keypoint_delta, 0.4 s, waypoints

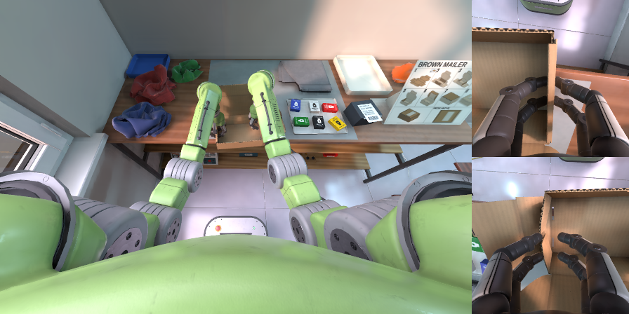R 120 639 491, 13 99 8, -99 14 -10, 23, tips 18 -20 147, 18 19 146, -18 20 147, -18 -20 146. L -96 685 469, 0 100 0, -100 0 -9, 3, tips 18 10 144, 18 -9 144, -18 -9 143, -18 10 144. Base. Head 0 64. Camera 725, 0 90 44, 100 0 0

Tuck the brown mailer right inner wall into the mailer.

R530474506477508490460496488t500494500i500506500m500506500r500494500 L500505500504501499496501498t500482491i500525486m500524487r500473485 B500500500
